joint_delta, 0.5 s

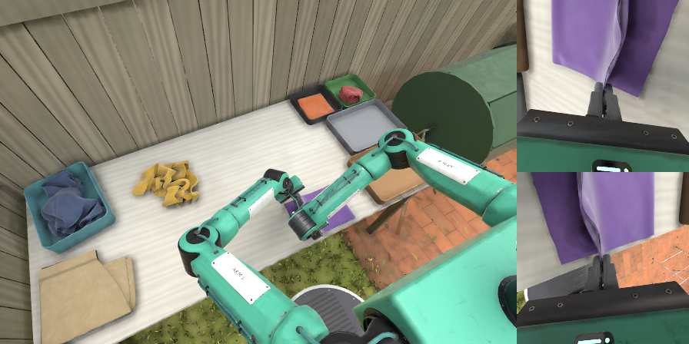R joints 67 4 -114 94 65 -98 99, 412 -28 75, 7 -50 -86, 0 -87 50, 3. L joints 63 22 -97 80 89 -46 -129, 561 -27 76, -7 -50 -86, 0 87 -50, 3. Torso joints 806. Base. Camera 181 355 1067, 47 -25 -85, -44 -90 2

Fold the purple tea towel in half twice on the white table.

R476460487435496491489499 L463512519475524524431499 B500500500
